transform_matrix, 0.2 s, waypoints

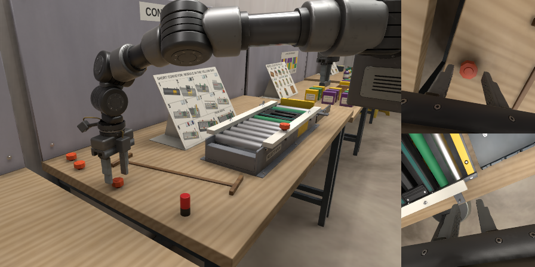R 410 -340 1047, 0 0 -100, 0 -100 0, 30. L 539 616 859, 0 0 -100, 33 -94 0, 50. Base. Camera -114 916 1214, 69 -65 -33, -69 -73 1
right matrix: 1.000 -0.004 0.002 0.410 -0.004 -1.000 -0.001 -0.340 0.002 0.001 -1.000 1.047; gripper: 0.030
left matrix: 0.943 0.332 0.003 0.539 0.332 -0.943 0.003 0.616 0.004 -0.001 -1.000 0.859; gripper: 0.050
base: 0.000 0.000 0.000

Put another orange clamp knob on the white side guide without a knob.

left matrix: 0.943 0.331 0.003 0.539 0.331 -0.943 0.003 0.614 0.004 -0.001 -1.000 0.853
